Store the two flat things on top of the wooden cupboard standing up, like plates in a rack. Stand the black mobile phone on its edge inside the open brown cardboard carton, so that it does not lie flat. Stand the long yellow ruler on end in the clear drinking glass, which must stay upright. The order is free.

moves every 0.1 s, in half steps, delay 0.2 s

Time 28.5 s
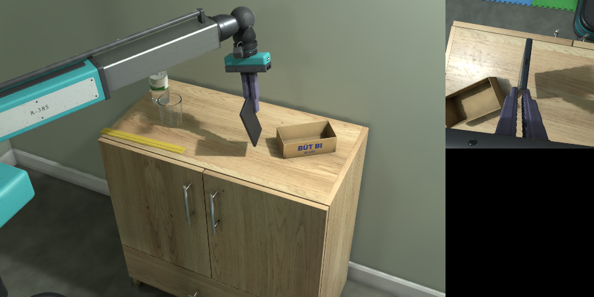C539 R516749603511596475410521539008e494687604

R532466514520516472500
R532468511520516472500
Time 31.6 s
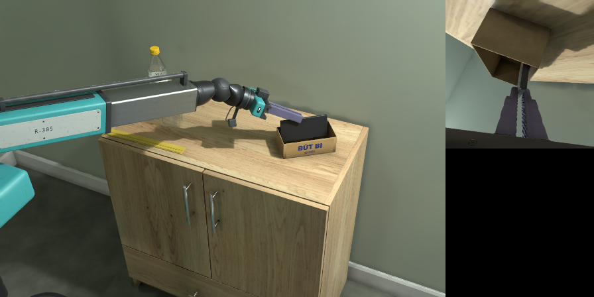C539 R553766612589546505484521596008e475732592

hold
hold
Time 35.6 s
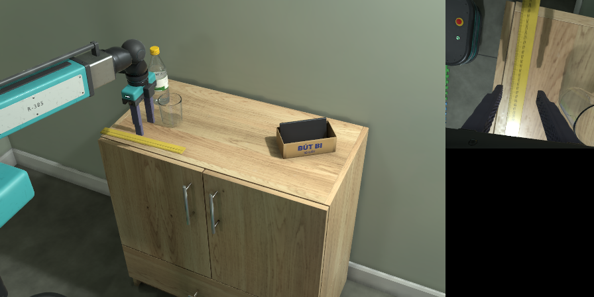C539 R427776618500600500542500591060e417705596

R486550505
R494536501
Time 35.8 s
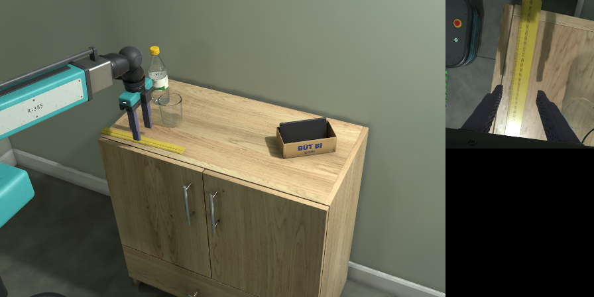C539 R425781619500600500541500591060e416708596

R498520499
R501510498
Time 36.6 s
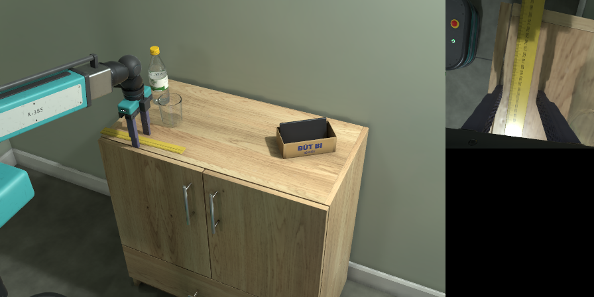C539 R424787619500600500541500591060e414714597

R501504498500500500460
R502504497500500500466
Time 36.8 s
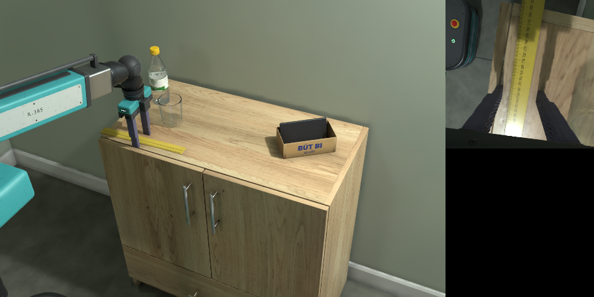C539 R424787619500600500541500591049e414714597

hold
hold
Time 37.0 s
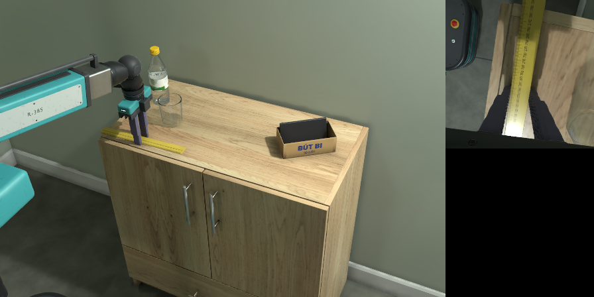C539 R424787619500600500542500591033e414714597

hold
R503474500502500501500
R506442502502500504500
R513418512507502510500
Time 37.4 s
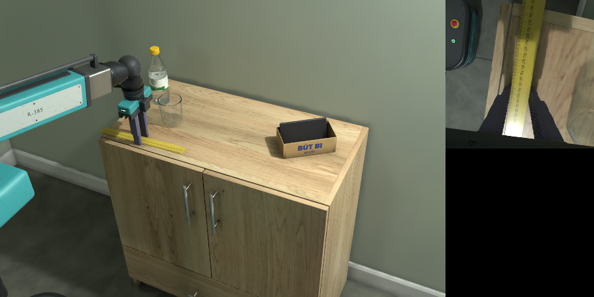C539 R424787619500600500542500591033e414714597

R521410525513504519500
R527412537518506526500
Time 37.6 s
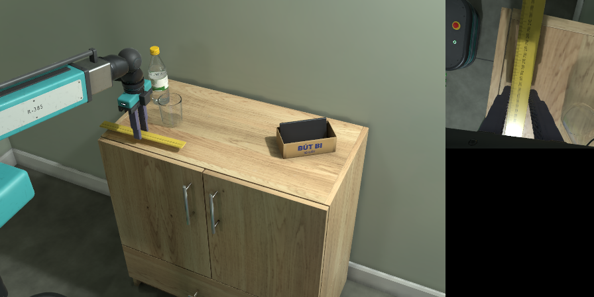C539 R424779620498600501542499591033e415709597

R533416544519508529500
R534420545520508530500
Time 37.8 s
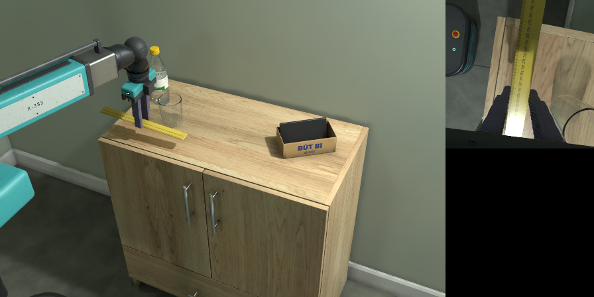C539 R427769623491599507543498590033e420702596

R534420545522506531500
R534422545522506531500
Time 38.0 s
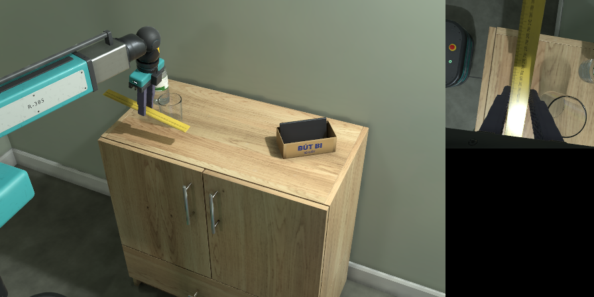C539 R431758629478596516547496588033e435693597

R534420545520508530500
R533420544520508530500
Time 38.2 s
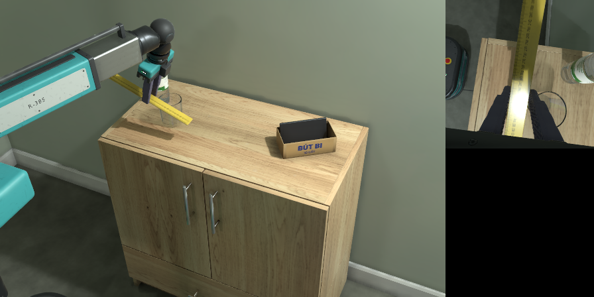C539 R434751633470593523549494587033e440691597

R532422541523508529500
R530430537523508529500
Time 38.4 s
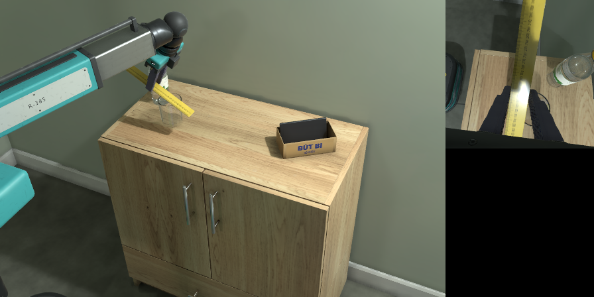C539 R437743638462587530552494585033e449687597

R524440532522508531500
R517454525522508531500
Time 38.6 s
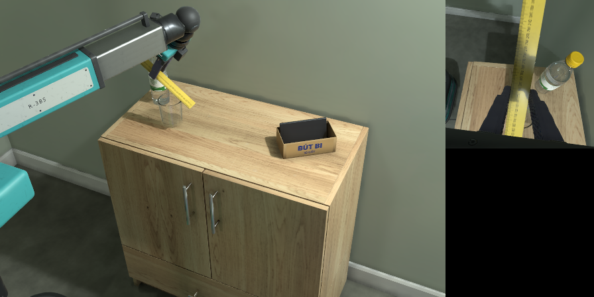C539 R440735642454580538555492583033e458683597

R511468515522508531500
R506480509522508528500
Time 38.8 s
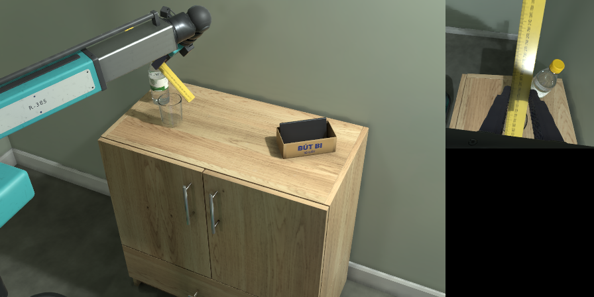C539 R443728646446571545558492581033e465683596

R501490506522508528500
R498494503522508531500
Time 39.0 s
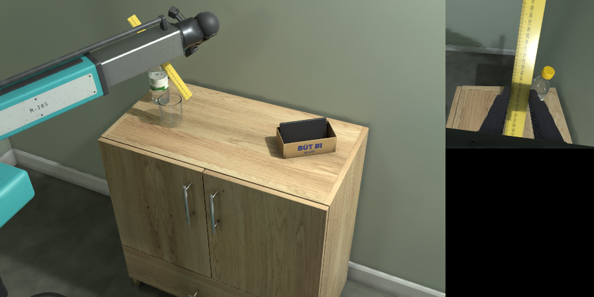C539 R444725647440559554562493578033e471688592

R500494500522508531500
R500492500520506530500
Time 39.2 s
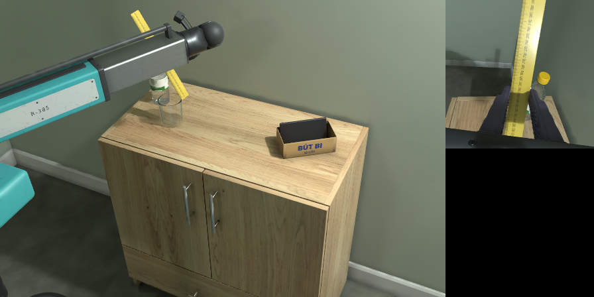C539 R443724648436551558564493576033e472691591

R500492500520506530500
R501494498520508530500
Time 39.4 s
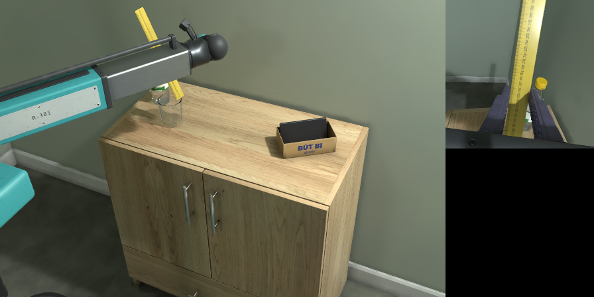C539 R443723648433538564567495574033e474697588

R503492500522508528500
R503492500518506526500
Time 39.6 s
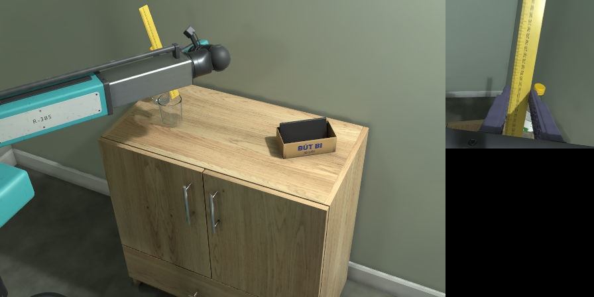C539 R443722648431526568569497572033e476704586

R503496500515506521500
R501498498509504511500
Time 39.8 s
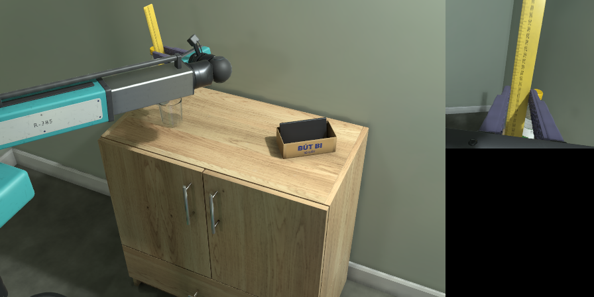C539 R443721648431511572572499569033e476714583

hold
hold
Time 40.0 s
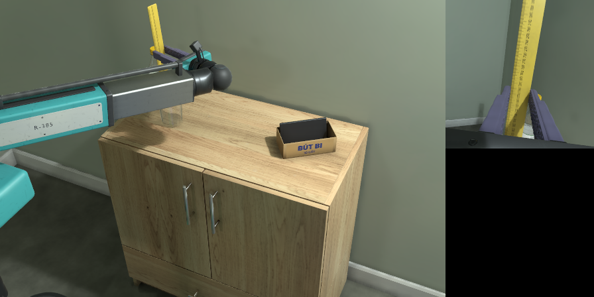C539 R444721649432506573573500568033e476716582

hold
R500526500
R497554500
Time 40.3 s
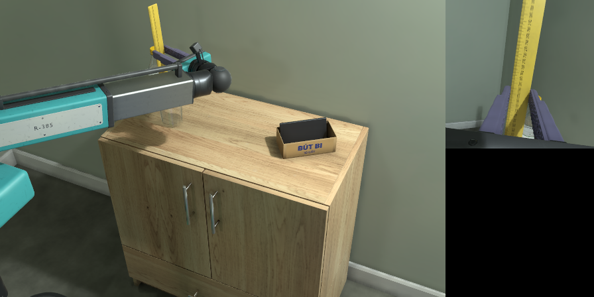C539 R443721648432505573573500568033e475717582

R495578504
R494586505
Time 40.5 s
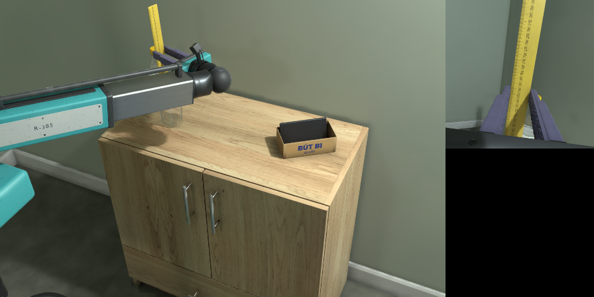C539 R443723649432505573573500568033e475718582

R494580505
R494564505
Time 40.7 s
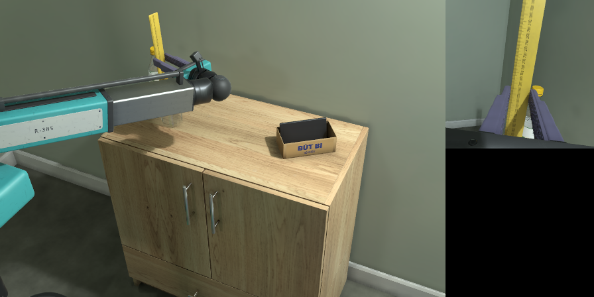C539 R443730649432505573573500568033e475725582

R494542505
R495524504
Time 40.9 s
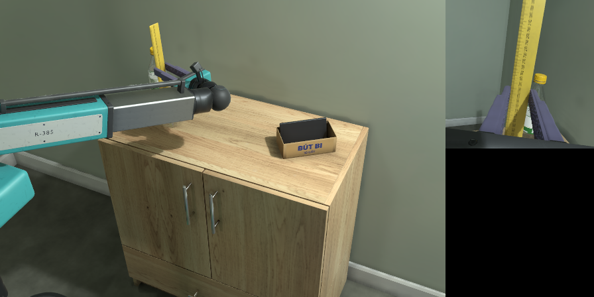C539 R442741650432505573573500568033e474735584

hold
hold
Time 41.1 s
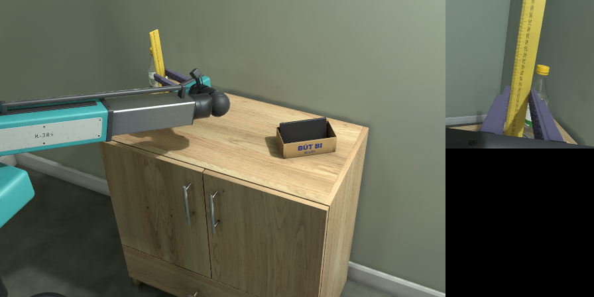C539 R441744651432505573573500568033e473737584

R500504500
hold
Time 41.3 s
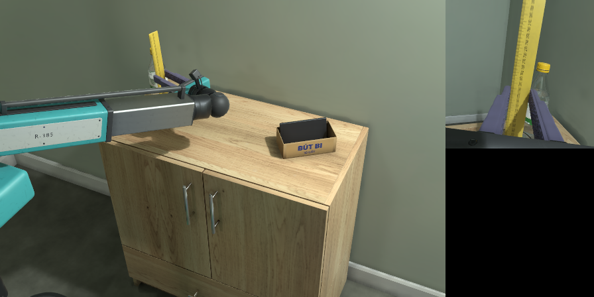C539 R441745651432506573573500568033e473737584

hold
R502500497500500500500
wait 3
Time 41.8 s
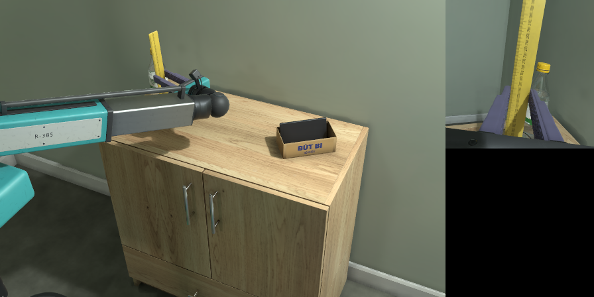C539 R441745651432505573573500568033e473737584

R500500497500500500523
hold
R501502498
hold
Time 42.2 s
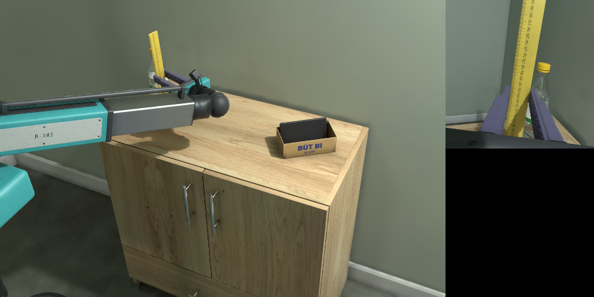C539 R441745651432506573573500568033e473737584

hold
hold
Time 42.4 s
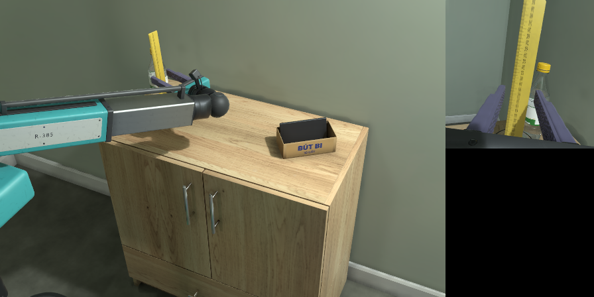C539 R441745651432506573573500568056e473737584

hold
R513496485502500501500
R531488468
R549480449
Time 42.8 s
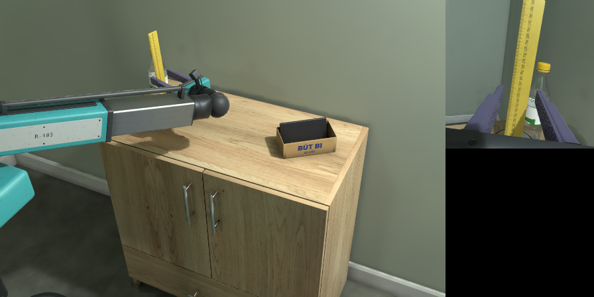C539 R441745651432506573573500568056e473737584

R559476436
R559476436
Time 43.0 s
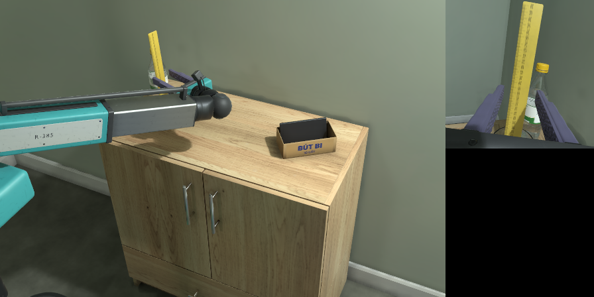C539 R444743648432505573573500568056e476737582

R552478446
R533486465
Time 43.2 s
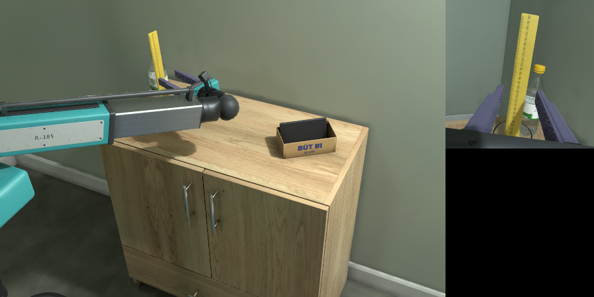C539 R450741641432505573573500568056e481735576

R513496485
hold
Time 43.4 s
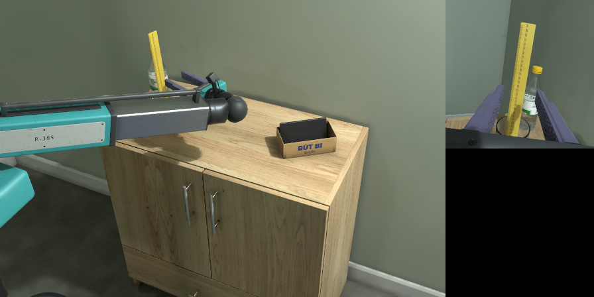C539 R456738634432505573573500568056e487732570

hold
hold
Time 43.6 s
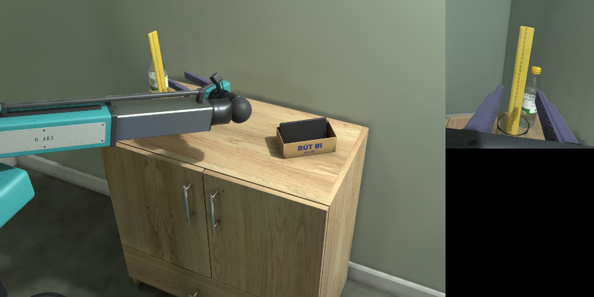C539 R457738634432505573573500568056e488732570

hold
hold
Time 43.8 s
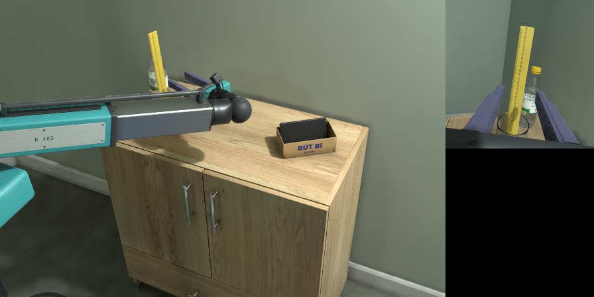C539 R457738634432505573573500568056e488732570

hold
R501500498
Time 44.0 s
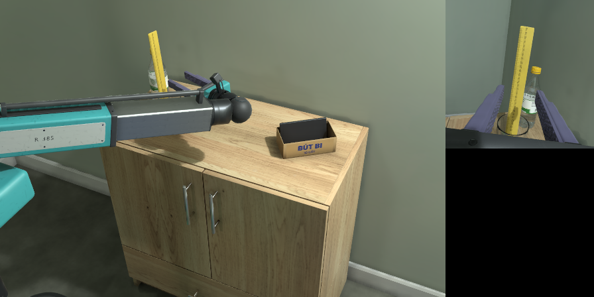C539 R457738634432505573573500568056e488732570

hold
hold
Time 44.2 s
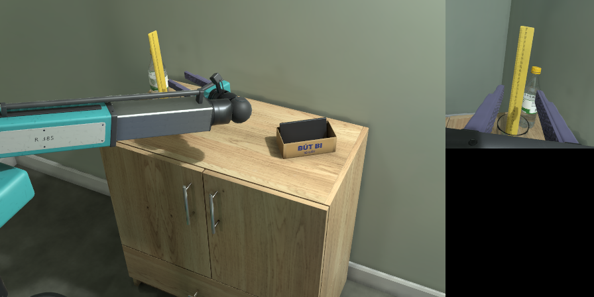C539 R457738634432505573573500568056e488732570

hold
hold
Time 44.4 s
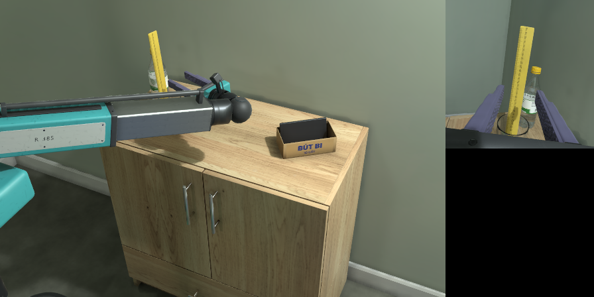C539 R457738634432505573573500568056e488732570

done
